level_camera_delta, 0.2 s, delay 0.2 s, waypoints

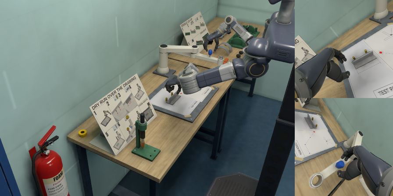R 455 929 2009, 0 100 0, -100 0 2, 42, tips 15 17 124, 24 75 125, 6 75 125, -10 40 66, -21 39 60. L 165 1030 1607, 4 99 11, 85 2 -53, 36, tips 15 -21 124, 23 -72 125, 6 -73 125, -10 -40 62, -21 -40 57. Base. Camera 1161, 0 56 83, 100 0 0

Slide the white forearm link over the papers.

R501539500500500500497t500502500i500500500m500498500r500501499l500500500 L491500373495501501501t500500500i501499500m500500500r500500503l501501503 B500500500
